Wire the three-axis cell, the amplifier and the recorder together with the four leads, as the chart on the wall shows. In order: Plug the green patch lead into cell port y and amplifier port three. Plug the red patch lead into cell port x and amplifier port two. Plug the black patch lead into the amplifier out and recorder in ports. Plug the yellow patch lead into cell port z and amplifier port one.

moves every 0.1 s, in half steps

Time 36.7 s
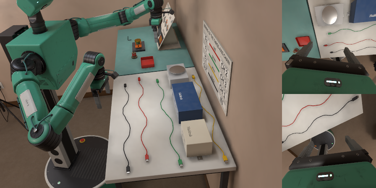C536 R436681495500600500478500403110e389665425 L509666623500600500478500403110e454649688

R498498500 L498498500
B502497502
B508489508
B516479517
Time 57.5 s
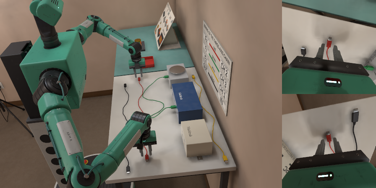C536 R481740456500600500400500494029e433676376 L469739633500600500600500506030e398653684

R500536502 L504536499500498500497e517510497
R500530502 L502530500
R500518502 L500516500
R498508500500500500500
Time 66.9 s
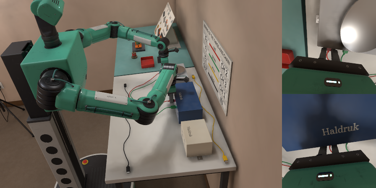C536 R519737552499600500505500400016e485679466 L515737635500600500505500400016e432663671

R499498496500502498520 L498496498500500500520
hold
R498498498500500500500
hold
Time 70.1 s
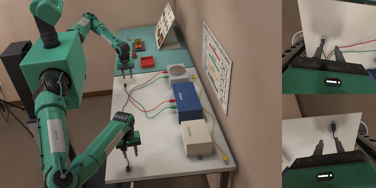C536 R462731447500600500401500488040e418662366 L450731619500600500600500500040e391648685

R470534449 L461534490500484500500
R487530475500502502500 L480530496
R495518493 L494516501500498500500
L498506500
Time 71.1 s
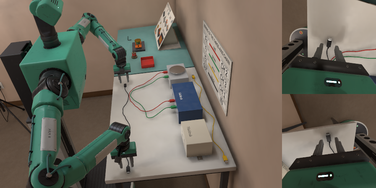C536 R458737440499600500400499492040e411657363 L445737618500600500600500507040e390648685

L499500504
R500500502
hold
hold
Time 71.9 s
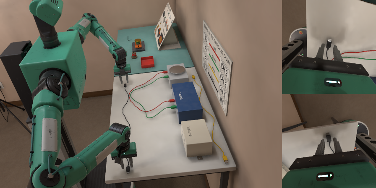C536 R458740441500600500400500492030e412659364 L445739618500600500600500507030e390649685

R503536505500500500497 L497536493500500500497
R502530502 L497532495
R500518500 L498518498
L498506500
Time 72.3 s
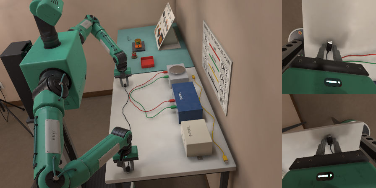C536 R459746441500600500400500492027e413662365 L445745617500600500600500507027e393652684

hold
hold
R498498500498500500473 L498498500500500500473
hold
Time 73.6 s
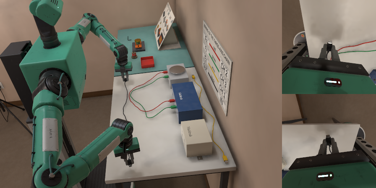C536 R462733441500600500403500477016e414659364 L448733617500600500600500492016e392649685

R514484503500490500500 L514486493500510500500
hold
R498498500
hold
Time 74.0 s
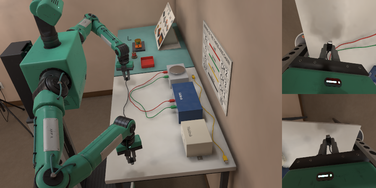C536 R464732442500600500404500472016e415659365 L450732616500600500599500487016e393650685

L498498500
hold
R500498500 L502498498
R504496501500498500500 L505496495500502500500
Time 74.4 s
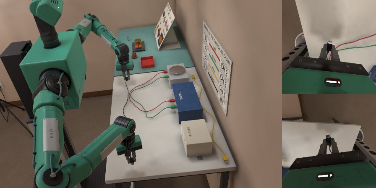C536 R464731442500600500404500472016e415659365 L450731616500600500599500487016e393650684

R516496503500490500500 L521494486500508500500e531510496
R531496507500482500500 L546496473500516500500
R541496509500474500500 L569498461500524500500
R547496510500470500500 L583498454500530500500
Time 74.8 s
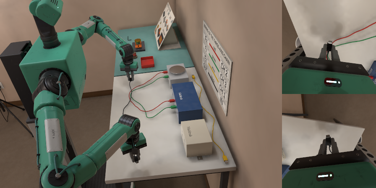C536 R470731443500600500408500461016e420663366 L460731611499600500597501477016e404655682

R547496508500468498500 L586496448500534498500
R545496509500468498500 L580496447500536498500
R541498510500468500500 L573498446500538498500
R541500510500468500500 L569498443500538498500e587524457
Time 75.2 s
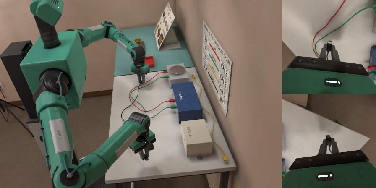C536 R481730445500600500420500440016e426667370 L478731599500600500587500451016e424664675

R541502510500468498500e535510518 L562500439500536500500e583518454
R541500509500466498500 L557498434498536500500
R539498508500466500500 L552498429498536498500
R534498511500468500500 L544498427500536498500
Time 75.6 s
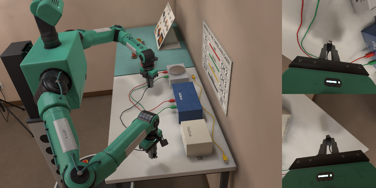C536 R490731447500600500438500422016e433669373 L491731585500600500571500430016e441669664

R536498514500468498500 L540498425500538500500
R536498516500468498500 L539496422500536500500
R537496518500468500500 L536496417500536498500e567506432
R535498518498468500500 L532496415498538498500e564502429
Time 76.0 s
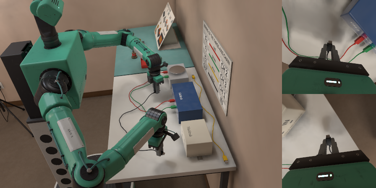C536 R498731450500600500458500409016e440671377 L499731568500600500549500413016e456671650

R535500519498468500500 L528498412498538500500e559506424
R536498524500468500500 L525498407500536500500e558506418
R537498528500468500500 L524498403500534498500e555504413
R536498532500468498500 L527500401498534498500e549504412
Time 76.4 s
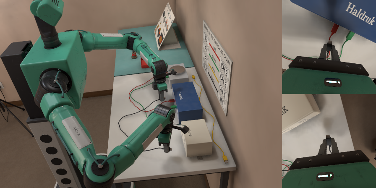C536 R506731455500600500482500402016e447673383 L506731548500600500523500403016e468672633

R537500536500470498500 L528500404498532500500e545500409
R540500541500472500500 L528500404500524500500
R537510536500478500500 L528508414500514498500
R531526527500488498500 L526526436498506498500
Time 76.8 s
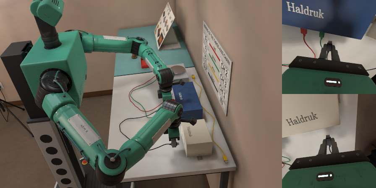C536 R515732463499600500502500400016e456675391 L512732527500600501505501400016e477672613

R521528517500494498500 L520530463
R511518508 L511522488
R503506505 L502512502
L499504504500500500500
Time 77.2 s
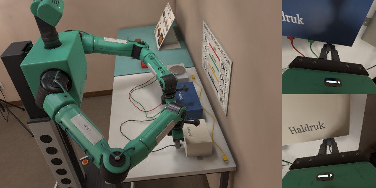C536 R518737465500600500505500400016e458677394 L515737522500600500504500400016e477675607

R498498502
hold
R498498500
hold
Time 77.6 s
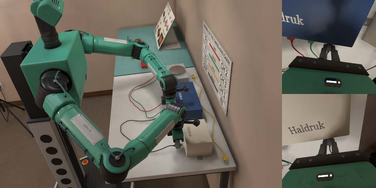C536 R518737465500600500505500400016e458677394 L516737522500600500504500400016e477675607

hold
R497496504 L495498503
hold
hold
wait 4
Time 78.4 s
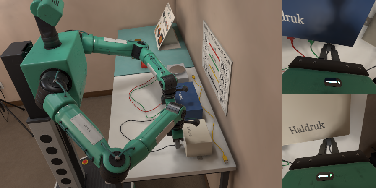C536 R518737465500600500505500400016e458677394 L515737523500600500504500400016e477675607

R502498502 L504496501
R504498501 L510496500
R508498502 L512498500
R510496500 L510498502
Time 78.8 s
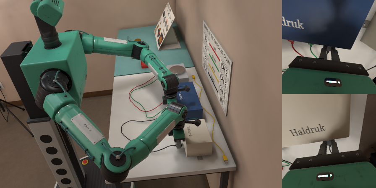C536 R520737465500600500505500400016e458677394 L518737522500600500504500400016e478675607

R510496502 L510498502
R510496502 L510496502
R510498502 L510496502
R510498502 L511496504
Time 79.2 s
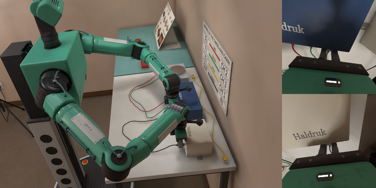C536 R522737465500600500505500400016e459677396 L519737522499600500504500400016e478675605

R512498502 L514496503
R516498501 L518496504
R516498501 L520498504
R516498501 L518498504
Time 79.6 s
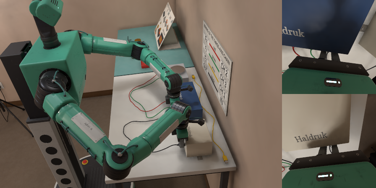C536 R523737465499600500505500400016e461677397 L521737522498600500504500400016e478674604

R512498500 L514498503
L512498502
R504498501 L505498503
R498498502 L497498504e501494506
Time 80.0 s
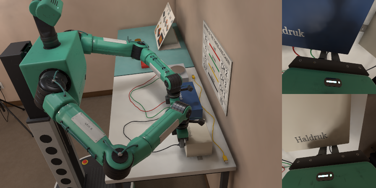C536 R523737465499600500505500400016e461677397 L521737522499600500504500400016e478674604

R496498501 L495498503
hold
hold
R498498502498500500520 L497498504500500500520
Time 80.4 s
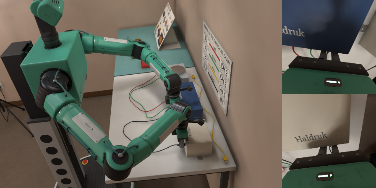C536 R523737465500600500505500400018e460677396 L521737522500600500504500400016e478674605

hold
hold
hold
L498496500
R496494501 L498492500
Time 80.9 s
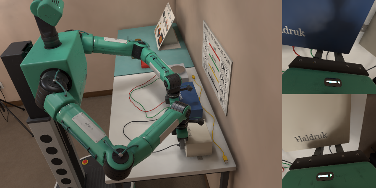C536 R523737465500600500505500400036e460677397 L521737523500600500504500400036e478674605

R496488499 L498484502
R496474499500502500500 L496464501500496500500
R496460499500506500503 L496440501500490500505
R496452501500516500500 L501420515500480500500
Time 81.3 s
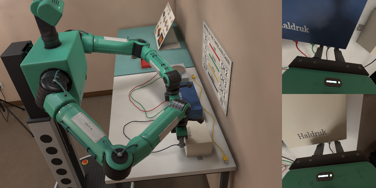C536 R523732465500600500503500400039e460675396 L520730522500600500508500400041e479671606

R495450503500524500500 L507416534500470500500
R495452503500528500500 L518444559500466500500e498470540
R500454500500532500504 L527476577500464500500
R507460497500532500500 L530494584500462500500
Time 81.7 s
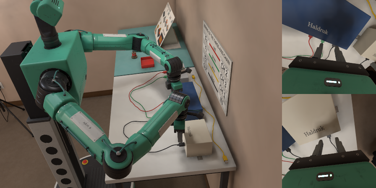C536 R523722465500600500482500402043e461672395 L524718534500600500531500405041e478665615

R513464495500532500500 L530498584500462500504
R520472490500532500500 L530500582500464500500
R525480487500534500504 L528500579500464500500
R529488488500534500500 L527498579500462500500
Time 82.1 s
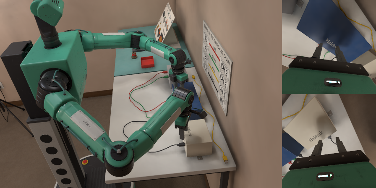C536 R527717462500600500459500409047e462671396 L531718551500600500556500417045e474666625

R531492488500532500500 L527496577500462500500e485494534
R531496488498532500500 L527496575500462500500e488490530
R529496488498532500503 L528498573500464500500
R530498486500532500500 L528500573500464500500
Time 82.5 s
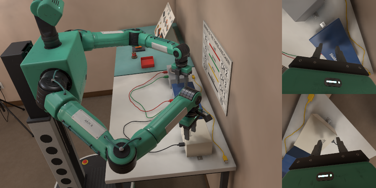C536 R534716460499600500438499422050e465671398 L538718567499600500577500436045e471664633

R530496484500532498500 L530498574500462498500
R530498486500534498500 L529498576500462498500
R529496488500534498500 L531496578500464500500
R529498488500532500500 L530496580500464500500
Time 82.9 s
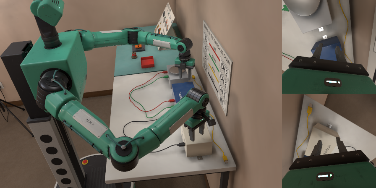C536 R541716456500600500420500440050e467670400 L545717583500600499592500460045e468664637

R528498485500532500500 L530496584502462500500e496490509
R528498483498532500500 L529498586502462500500e496486509
R530498482498532498500 L532498590500464498500
R532500484500532498500 L535500595500466498500
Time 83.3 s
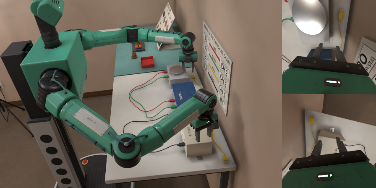C536 R548716453500600500408500461050e469670403 L552717602500600500599500487045e466662641

R533500487500532500500 L535500597500468500500
R538500485500532500500 L532514590500478500500
R539498481500532500500 L525532577500490498500
R541498480500528498500 L515550546502496498500
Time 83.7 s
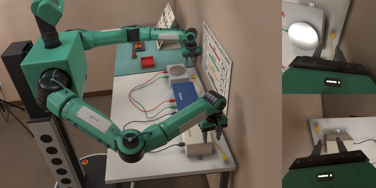C536 R556716449499600500401499484050e473669408 L559721621500600499600501504045e467662639

R541502480498522498500 L507560518
R536508483498514500500 L500560500
R529514488 L498552500
R514514493 L496534499e508510483
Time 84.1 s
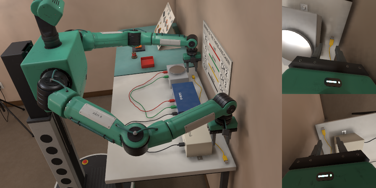C536 R565718446499600500400499495050e477668414 L560734624499600500600501505045e468667636

R503510496500500498500 L496518499
hold
hold
L498498500
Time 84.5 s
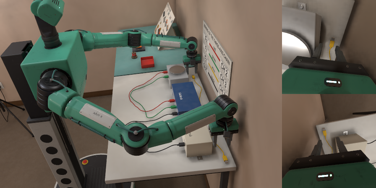C536 R565720445500600500400500495050e477668414 L560736624500600500600500505045e468668636

hold
R496498499500500500494
R498500500500500498500
R502504500501500496496
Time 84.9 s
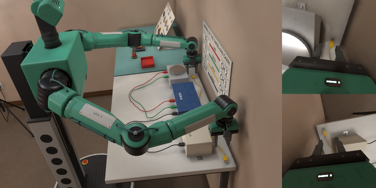C536 R565720445500600500400500495044e477668414 L560737624500600500600500505045e468668635

R508518502500500490500
R512532502499500484500
R514548503500500482500
R512556502501500484500
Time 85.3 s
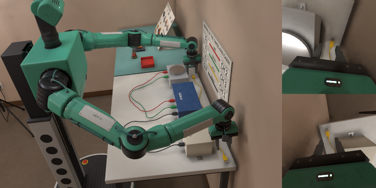C536 R568727446510599500401510495040e475672413 L560737624500600500600500505045e468668635

R508552500502500490500
R504544499
R502526500500500498500
R498512502
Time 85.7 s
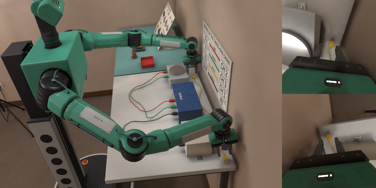C536 R570737446514599501401515495040e474676414 L560737624500600500600500505045e468668635

hold
hold
hold
R498502502500500502504 L496504499
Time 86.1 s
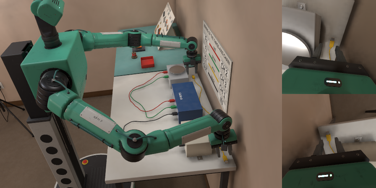C536 R570737446515599501401515495040e473676414 L560737624500600500600500505045e468668635

R496510501499500506500 L496512497
R493526503500500512500 L498528498
R491536504499500516497 L500538498
R494530501500500510500 L498532498
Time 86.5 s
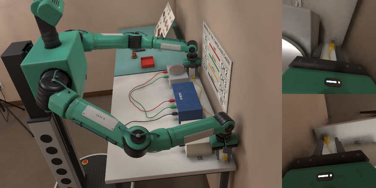C536 R569743447506600500400506495041e476677419 L561743623500600500600500505045e469670633

R498518500 L498518498
R498506500500500500500 L496504499
hold
hold
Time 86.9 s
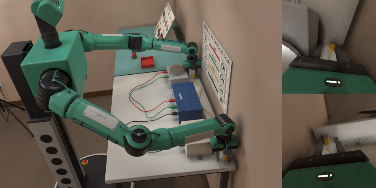C536 R569745446505600500400505495041e477678421 L561745623500600500600500505045e469671632

R498498500500500500460 L498498502500500500460
L498498500500500500460
L496498499498500500464
hold
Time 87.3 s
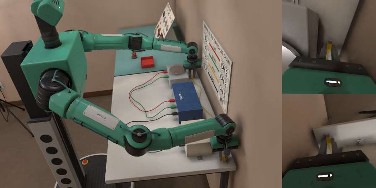C536 R569745446505600500400505495016e477677421 L561745623500600499600500505016e469672632

R496496499 L496494499
R496484499 L498484500
R496468499 L498468500
R494444501 L496444499
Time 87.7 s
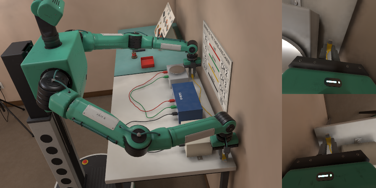C536 R569741446505600500400505495016e477676420 L561741623500600499600500505016e469670633

R492428500e504482493 L496428499
R494436499 L496438499
R496460499 L496458501
R498480500 L498480500
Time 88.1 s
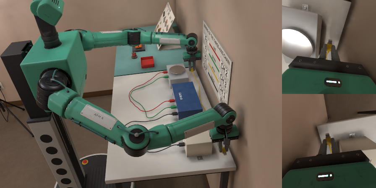C536 R568730446505600500400505495016e476673417 L560729623500600499600500505016e468666637

hold
hold
hold
hold
hold
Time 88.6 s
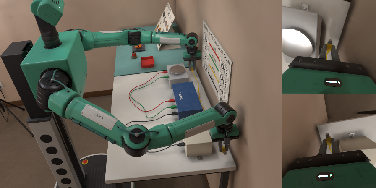C536 R568729446505600500400505495016e476673417 L561729623500600499600500505016e468665637

L496498499
L496498497
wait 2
L496498499
hold
R496490499 L496488499
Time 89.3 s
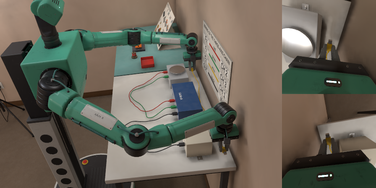C536 R568729446505600500400505495016e476673417 L560730623500600499600500505016e468665637

R494472499 L496470499
R488444500 L490444500e502474511
R480416500 L482414500e495460523
R465406499 L466402497
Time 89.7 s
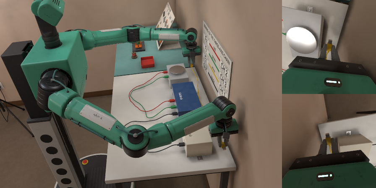C536 R566719446505600500400505495016e475669413 L559719623500600500600500505016e466660641

R447408497500500502500 L446408495
R427426497 L425432497
R405454497501500504500 L407458497
R389478495500500508500 L393482496
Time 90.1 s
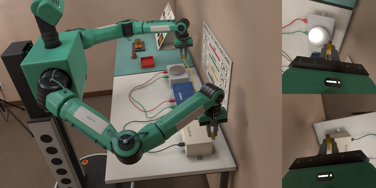C536 R552704446505600500400505495016e469666401 L544704622501600500600499505016e456657655

R387492495500500508500 L389496495e432500561
R389502493501500506500 L388506497500500502500
R391508494 L388506497
R388508497501500504500 L387506495500502502500
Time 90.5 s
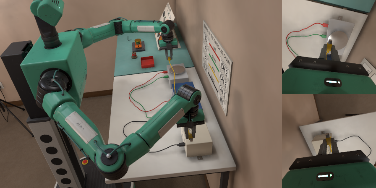C536 R528703445502600500400502495016e456667388 L521704621501600500600499505016e440657668

R389508505501498504500 L389508493500506502500
R405510525500492502500 L406512489500514502500
R434514552500482502500 L436518485500524502500
R464518576500472502500 L469524483500530502500
